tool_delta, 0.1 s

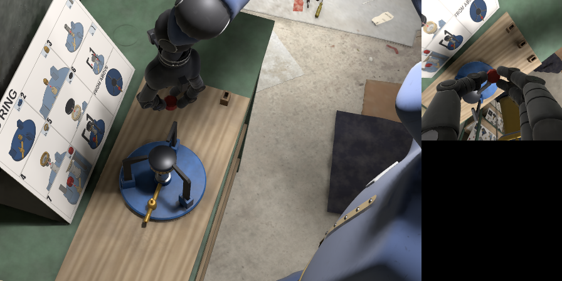R -12 1241 767, -4 100 8, 88 0 48, 17, tips 0 -20 176, 15 20 178, -15 21 177. Camera 1428, 5 88 48, 100 -6 0

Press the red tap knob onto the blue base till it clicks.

R460466489497499531485t500522491i500481493m500484494
